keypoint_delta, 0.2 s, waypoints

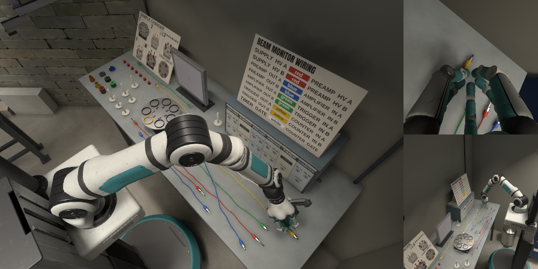R 267 996 242, 35 84 -41, -89 16 -43, 16, tips 0 -16 146, 15 -5 146, 9 13 147, -9 13 146, -19 -5 148. Base. Camera 1064, -6 82 56, 100 7 0

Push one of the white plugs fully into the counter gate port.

R472488530517492499485497484t500490500i510496500m506509500r493509500l493497498
